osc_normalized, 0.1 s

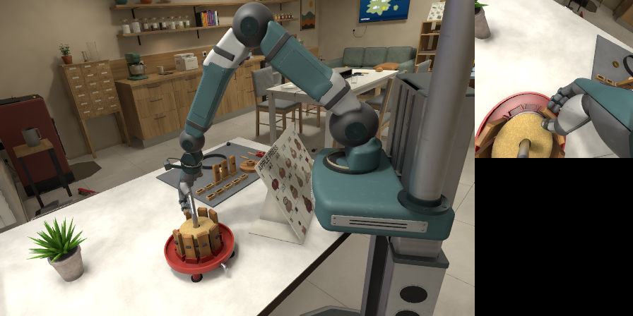R 538 35 134, -23 45 -86, 63 -60 -49, 23, tips 15 28 124, 24 66 125, 7 66 125. Base. Camera 153 719 656, 26 -87 -42, -96 -25 -9

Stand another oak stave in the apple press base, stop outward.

[0.000, 0.000, 0.000, 0.000, 0.000, 0.000, 0.51, 0.000, 0.000, 0.000, 0.000, 0.000, 0.000, 0.000, 0.000, 0.000, 0.000, 0.000, 0.000]
